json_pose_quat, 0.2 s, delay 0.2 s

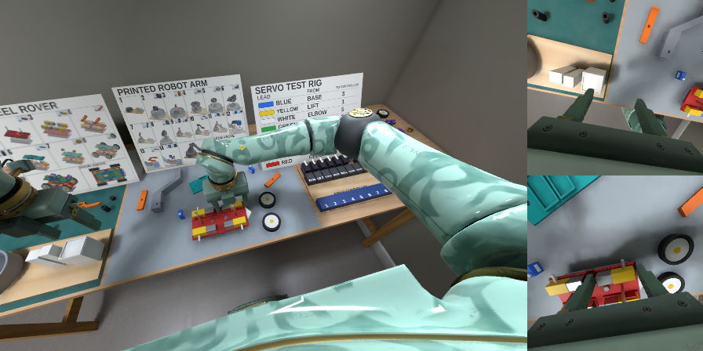R 415 15 54, 0 0 -100, 4 -100 0, 73. L 383 364 146, 0 0 -100, 2 -100 0, 73. Base. Camera 133 -18 535, 60 -15 -78, -24 -97 0
{"right": {"position": [0.415, 0.015, 0.054], "rotation": [0.001, 1.000, 0.022, 0.001], "gripper": 0.073}, "left": {"position": [0.383, 0.364, 0.146], "rotation": [0.001, 1.000, 0.009, 0.001], "gripper": 0.073}, "base": [0.000, 0.000, 0.000]}

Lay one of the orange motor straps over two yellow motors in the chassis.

{"right": {"position": [0.415, 0.014, 0.072], "rotation": [-0.001, 1.000, 0.022, 0.002], "gripper": 0.078}}
